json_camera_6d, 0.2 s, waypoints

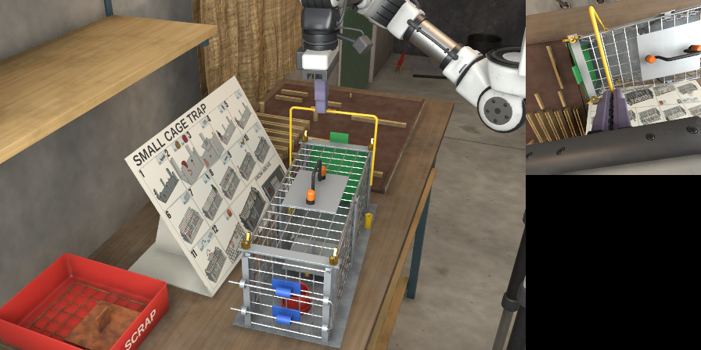R 116 -137 1121, 6 86 50, -30 50 -81, 3. Base. Camera 732, -2 -86 -51
{"arm": {"position": [0.116, -0.137, 1.121], "rotation": [0.952, 0.101, -0.290, -0.301, 0.498, -0.813], "gripper": 0.003}, "base": [0.000, 0.000, 0.000]}

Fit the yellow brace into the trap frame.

{"arm": {"position": [0.117, -0.117, 1.132], "rotation": [0.952, 0.100, -0.291, -0.301, 0.497, -0.814], "gripper": 0.000}, "base": [0.000, 0.000, 0.000]}
